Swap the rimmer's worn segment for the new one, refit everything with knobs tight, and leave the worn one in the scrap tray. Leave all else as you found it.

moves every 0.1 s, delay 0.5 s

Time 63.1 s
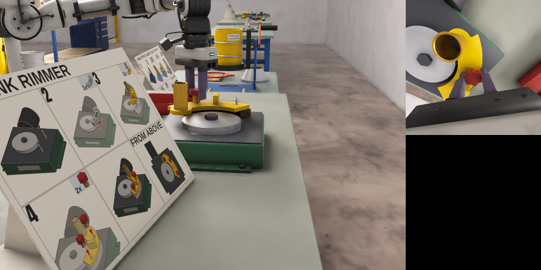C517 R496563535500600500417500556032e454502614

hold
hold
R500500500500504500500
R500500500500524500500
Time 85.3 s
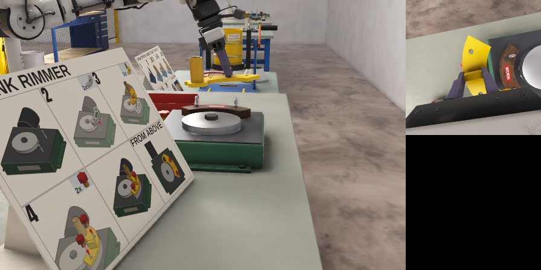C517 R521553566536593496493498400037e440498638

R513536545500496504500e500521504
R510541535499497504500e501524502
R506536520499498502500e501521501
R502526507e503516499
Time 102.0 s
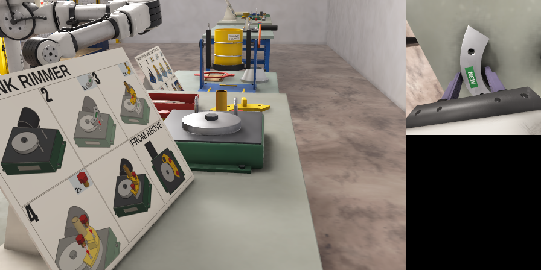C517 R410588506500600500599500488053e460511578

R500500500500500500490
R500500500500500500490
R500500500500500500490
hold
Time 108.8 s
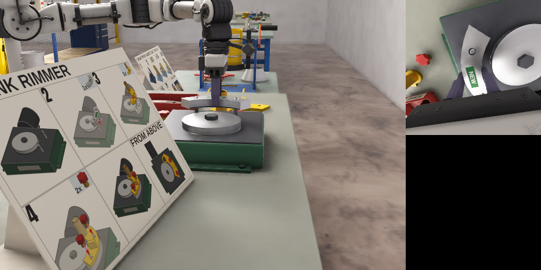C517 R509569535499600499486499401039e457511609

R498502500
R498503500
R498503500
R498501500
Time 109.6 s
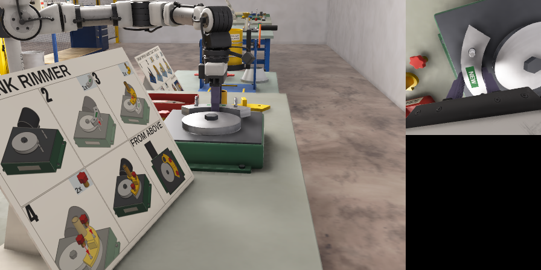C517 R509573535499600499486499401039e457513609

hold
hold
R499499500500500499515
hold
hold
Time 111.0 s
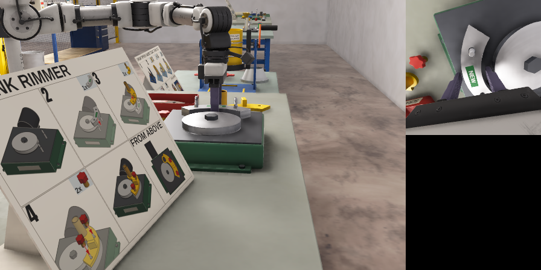C517 R509573535500600499486499401054e457513610

hold
R501500500500500501500
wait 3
R499493500
R499485501
R501477505500500499500
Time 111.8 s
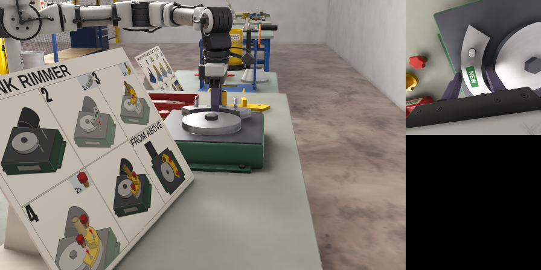C517 R509573535499600499486498401054e457514609

R505475511499499497500
R511480525498498491500e490486526
R517489540497497484500
R520496550497497480500
R522500552497496479500e474502550
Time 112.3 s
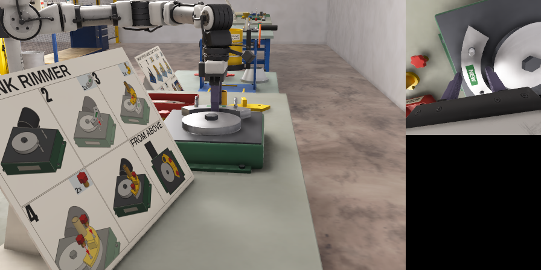C517 R509569535499600498486498401054e456512610

R522503554499495483500e474501543
R521505557500495488500e476504536
R520506559501495495500e481506527
R519508560502494500503e485503519
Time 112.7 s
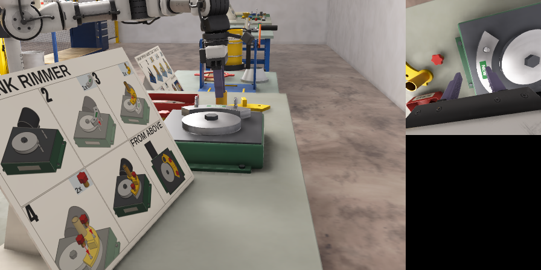C517 R514562547515599496489497401054e450508625

R518509560503494504500
R517509559502495506500
R516508556501496505500
R515509552500496503500e494505507
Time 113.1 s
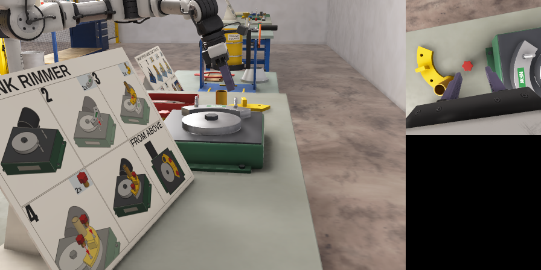C517 R523563570536593496495498400054e441510640

R512508539
R509505527500498500500
R504502513
R502500505
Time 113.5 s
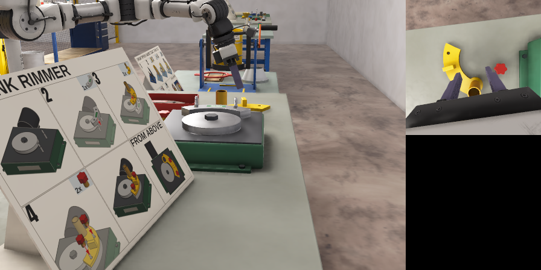C517 R531567594531595501502500400057e437512644

hold
hold
R500507499500500500497
R500515499500500500496
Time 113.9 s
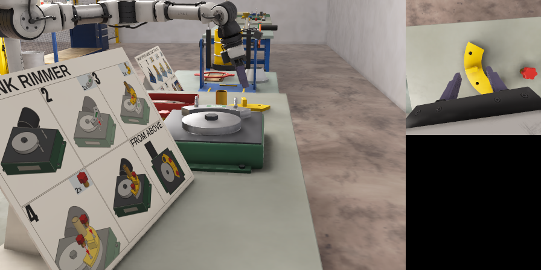C517 R535570609529596502506500400057e436514646

R499525499
R499529500500501500500
R500528500e501512499
R500523500e499508500
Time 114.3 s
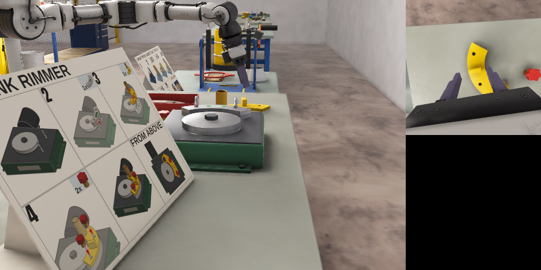C517 R535571609529596502506500400056e436514646

R500515500
R499510500
hold
R500501500
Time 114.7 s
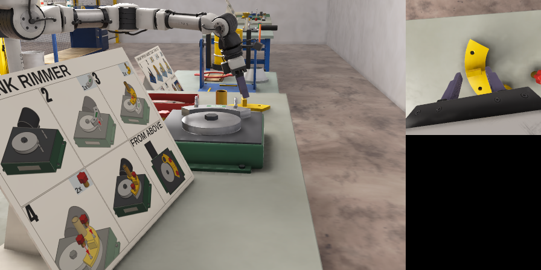C517 R535582608529596501505500400053e436520646

hold
R500500500500500500460
R500500500500500500460
R500500500500500500460
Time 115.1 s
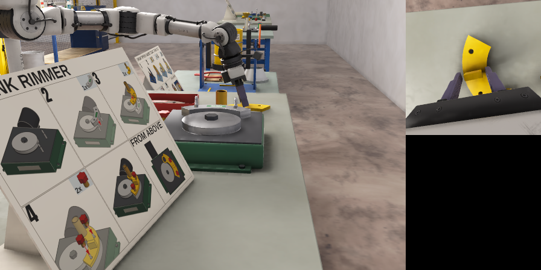C517 R535586608529596502505500400053e436521645

R500500500500500500460
R500500500500500500462
hold
hold
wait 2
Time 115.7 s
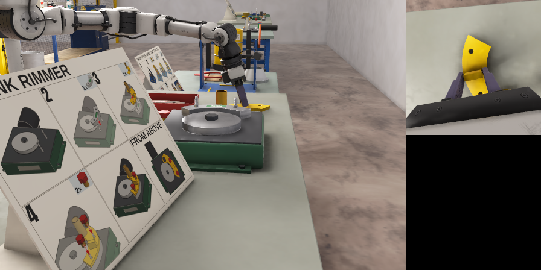C517 R535586609529596502505500400038e436522645

hold
R500491500
R499480497
R496468484500501499500
R490461469500502498500e501479499
R486460456500503496500e500477499
R484462450500503495500e504479495
R483467446499504496500e505484493
R483468445498505497500e508483489
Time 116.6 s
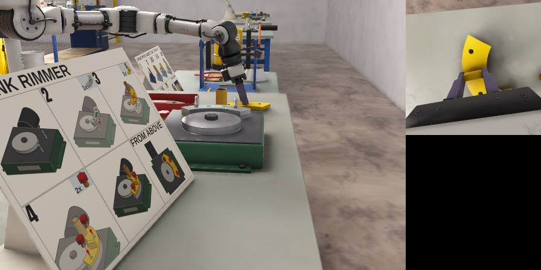C517 R534579606530596502505500400037e436519646

R481472444497505499500e510485486
R481472443497505500500e513487482
R480474442498506502500e516485476
R479477442499505504500e518486471
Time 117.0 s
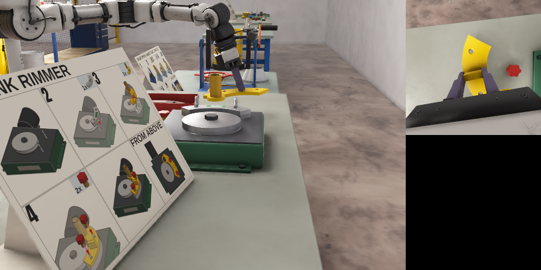C517 R529566590535594501501501400037e437510644

R479480441501504505500e520486465
R479485442502504505500e521488460
R481495448502503504500e518492463
R484505457502502503500e514500470
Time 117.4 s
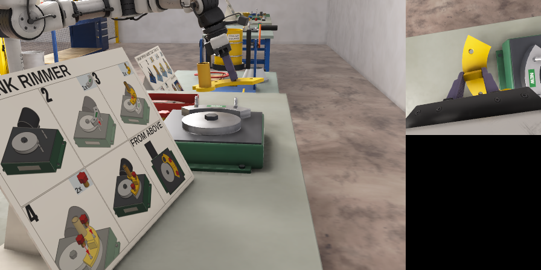C517 R522555567537593496494498400037e442504637

R490514474e509505482
R495518488500501501500e505508492
R499513498e501506500
hold
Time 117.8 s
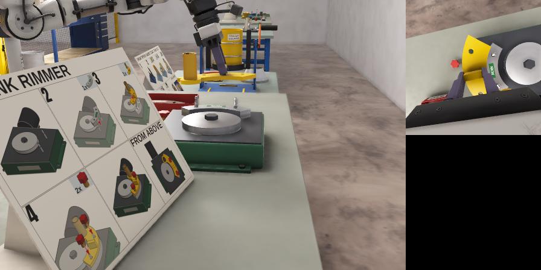C517 R513548543531595496488500401037e450499622

hold
hold
hold
R499499500
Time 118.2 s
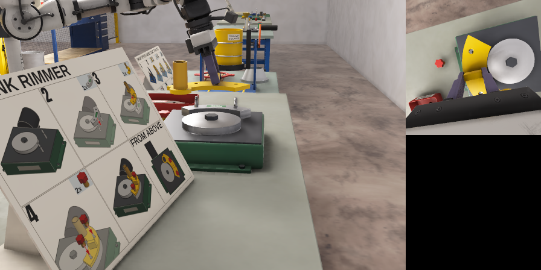C517 R509554534529596497487501401037e453502617

R499501500
R499503500
R500504501
R500505500
R499505500
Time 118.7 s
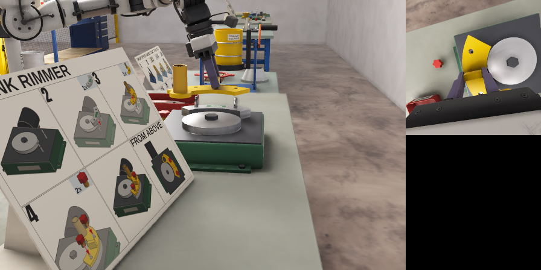C517 R509555534529596497486501401037e453502617

R499505500
R499504500
R499504500
R499504500
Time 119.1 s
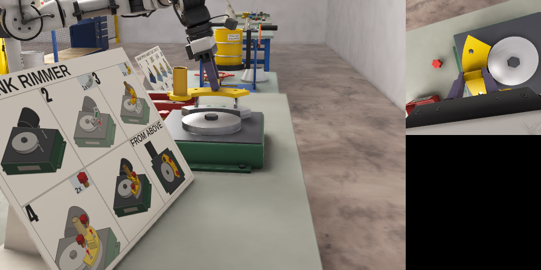C517 R510557534529596497486501401037e453503617

R500505500
R500505500
R499504500
R499504500
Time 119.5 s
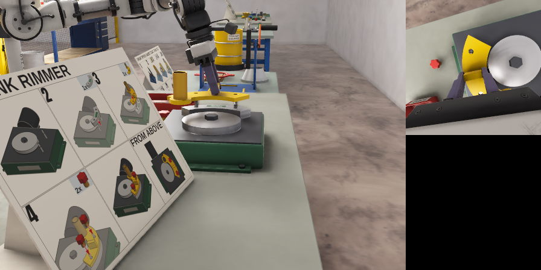C517 R509559534529596497486501401037e453504617

R499505500
R499505500
R499505500
R499505500
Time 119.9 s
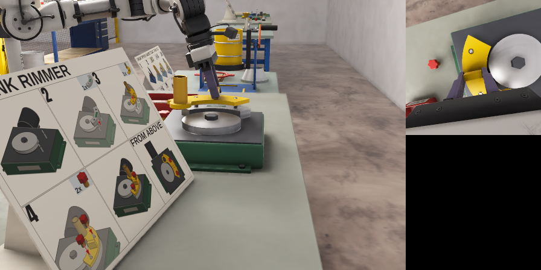C517 R509562534529596497486501401037e453506617

R499506500
R499496500
hold
hold
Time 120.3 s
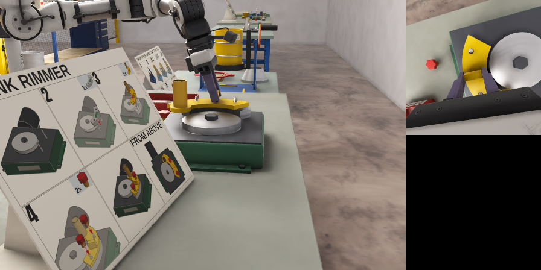C517 R510564534529596497487501401037e453507617

hold
hold
hold
R499493500
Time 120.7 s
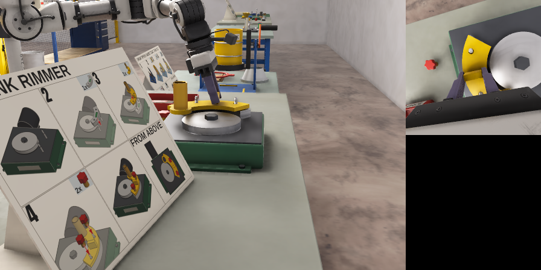C517 R510564534529596497486501401037e453507617

R499487500
R499481500
R500481500
R500482500
R500484500
R500489500
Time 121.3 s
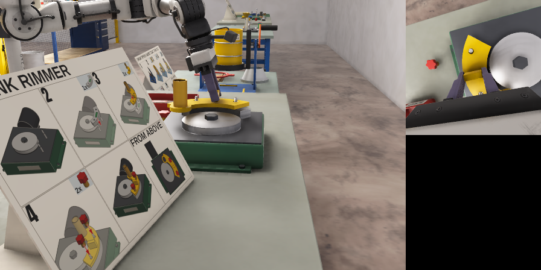C517 R509562534529596497486501401037e453506617

hold
hold
hold
R499500500
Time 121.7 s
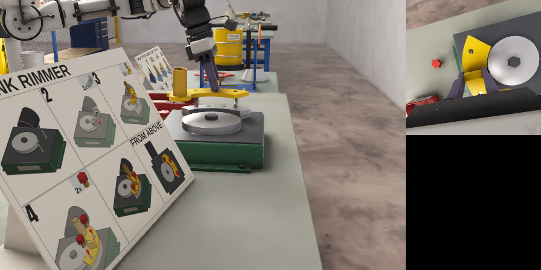C517 R509555534529596497486501401037e453503617

R499501500499499499500
R499503500
R499504500
R500504500e500500500
R500504500e500500500
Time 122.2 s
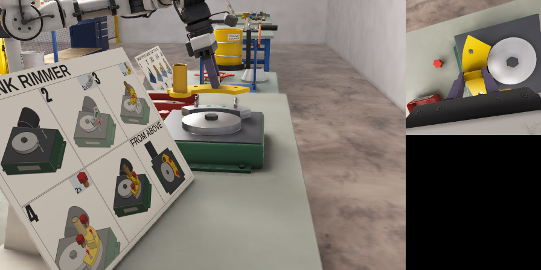C517 R509554534529596497486501401037e453503617

R500504500e501500498
R499505500
R499505500
R499504500
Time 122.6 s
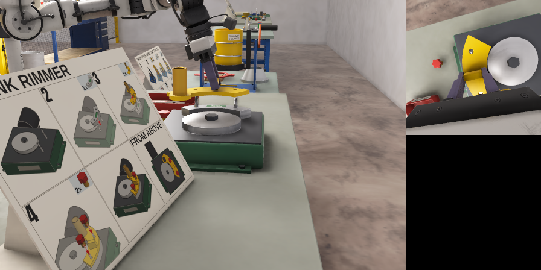C517 R509556534530595497487501401037e453504618

R499504500
R499504500
R499505500
R500505500
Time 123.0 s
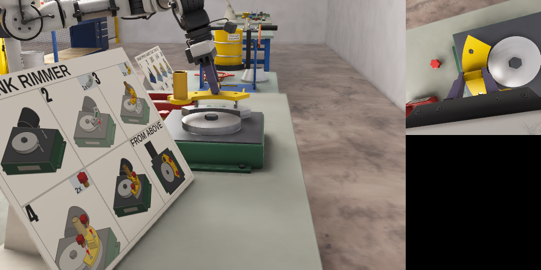C517 R509559534530595497487500401037e453505618

R500505500
R500504500
R499504500
R499504500
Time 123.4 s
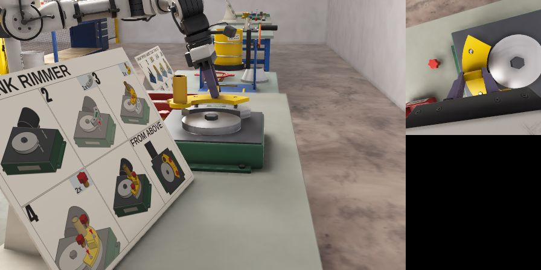C517 R509561534530595497487501401037e453506618

R499505499
R499506500500500501500
R499503500
hold
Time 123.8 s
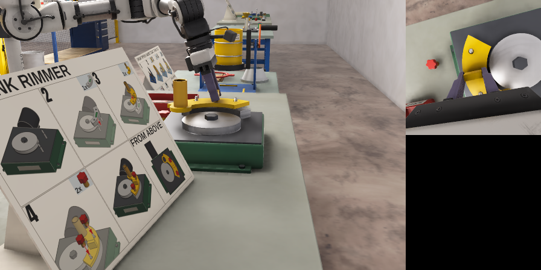C517 R510564534530595497487501401037e453507618

hold
R500499500500500500500
hold
hold
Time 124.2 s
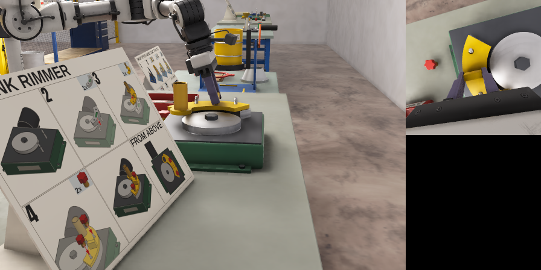C517 R510565534529596496487500401037e453508618

hold
R500500500500500500516
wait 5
R499494500
R498486500
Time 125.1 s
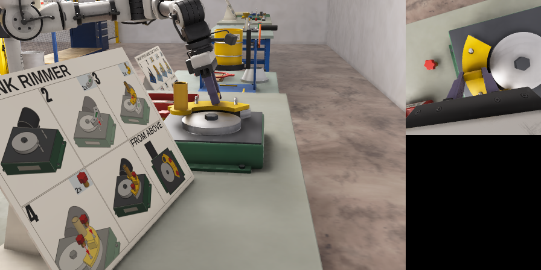C517 R510565534529596497487500401051e453508618

R497478501499497500500
R495476505497492501500
R487484513493482502500e492493516
R479495520489472502500
R474504523485464501500
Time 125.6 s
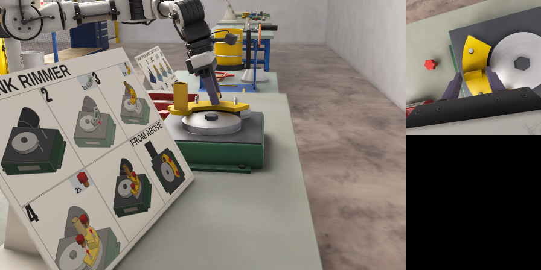C517 R509564534529596497487500401053e453507618

R474509523483460500500
R476511523484458501500e481515533
R477512522485458502500e482513528
R477512522486457504500e484512522
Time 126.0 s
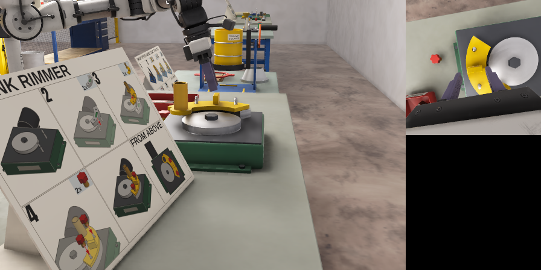C517 R504556539529596495510491401053e450505624

R477513521487457506497e485515520
R477513521489458509500e488515515
R477513520492460512500e491512511
R477513520495464515497e494508506
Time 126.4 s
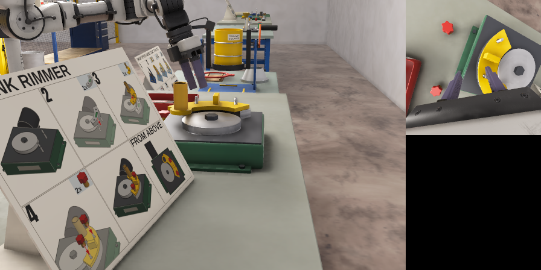C517 R496559547532594491556473422053e443511638

R477514519497467517500
R478513519499470517500
R479512518501473515500
R482510515501479511500
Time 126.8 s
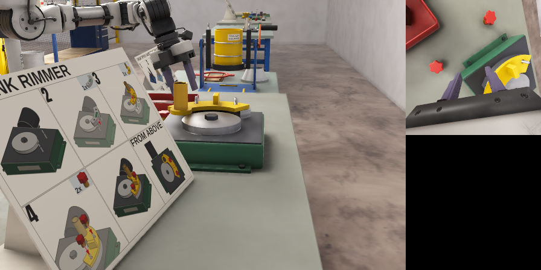C517 R485565557527596494594472479050e437517645

R486508512501485507500
R492505507500492504500
R497502502
hold
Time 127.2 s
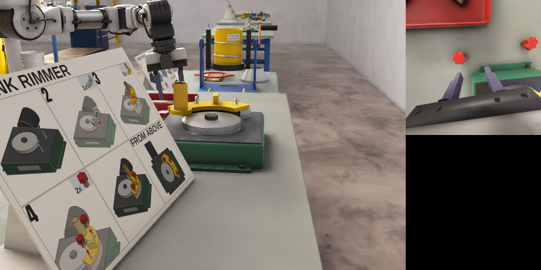C517 R477570564509600498598492518050e435521647

hold
R500510501500501500497e499500501
R500521502500502500500
R500529502
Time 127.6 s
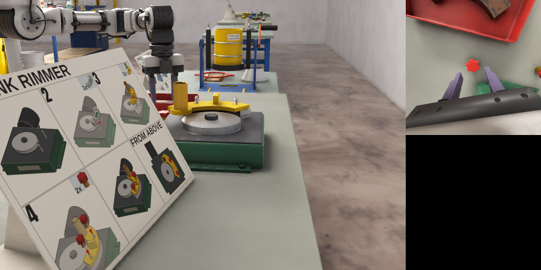C517 R472573568500600500593500536050e433523649

R500529500
R500522500
R500514500
hold
R500502500
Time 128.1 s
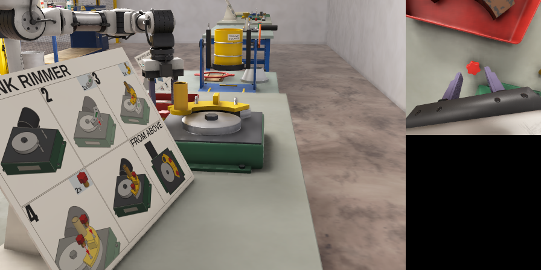C517 R472578568500600500594500534049e432525649

hold
R500500500500500500460
R500500500500500500460
R500500500500500500460
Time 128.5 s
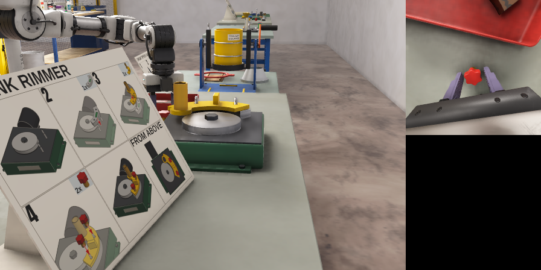C517 R472587568500600500594500534047e432529649

hold
R500500500500500500460
R500500500500500500490
R500500500500500500490
R500500500500500500490
hold
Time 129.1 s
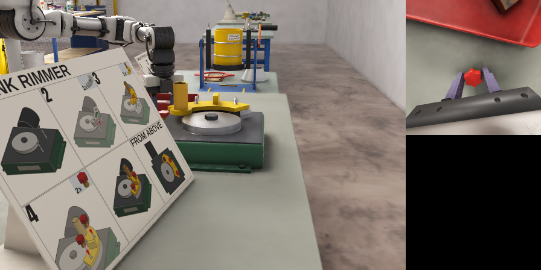C517 R472587568500600500594500534032e432529649

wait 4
R501490499500498499500
R502480498500494499500
R506472493499482496500e505485497
R511470487497469493500
R515471482495460490500
R516474481493458489500
R516477481490457490500e508498491
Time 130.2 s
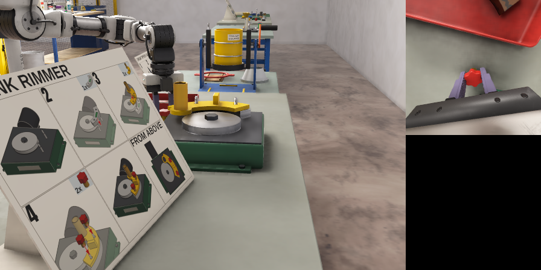C517 R473582568501600500592499539031e432527649

R515479481488455492500e508500491
R515480480487453496500e512502486
R515481480487452499500e515501482
R515482479487452503500e517500479
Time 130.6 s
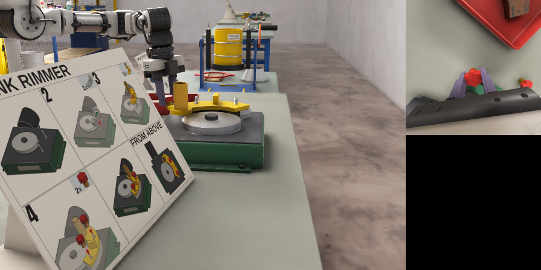C517 R478571562514599497563493577031e435524646

R515482479488452505500e518497477
R513483479490452508500e520496472
R512484480493454511500e520490470
R513485479496456513500e520476468
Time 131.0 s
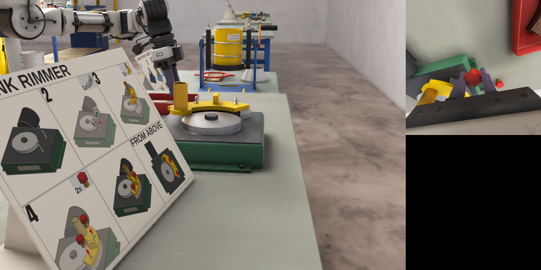C517 R484563554524597493503506600031e440524641

R514487478498458514500
R514490477500462512500
R513497479501468509500e512475469
R510506486501478505500e506478482
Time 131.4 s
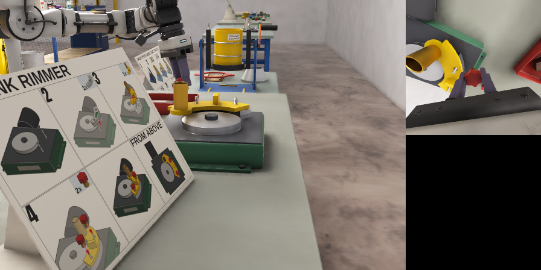C517 R489556545518598494439516578031e448522630

R505512494500488502500e502491493
R501512498500495500500e501504498
hold
R500500500500500500500
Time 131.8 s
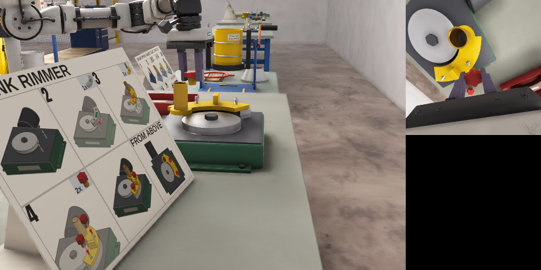C517 R495552536502600500406502535031e455513615

hold
hold
R500502501
R500503501
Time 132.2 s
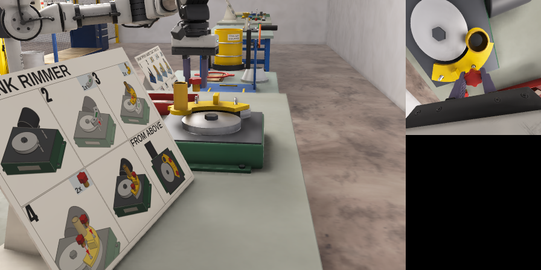C517 R496556534501600500403501524031e455511614

R500504501
R500505500
R500506500
R500506500
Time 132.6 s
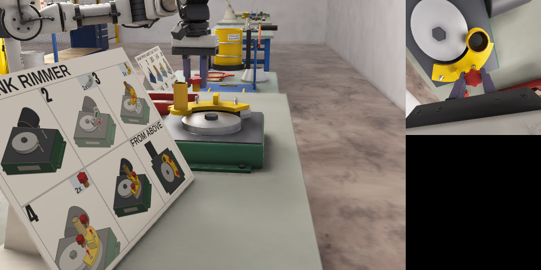C517 R496556534500600500403500524031e455511614

R500506500
R500506500
R500506500
R500506500
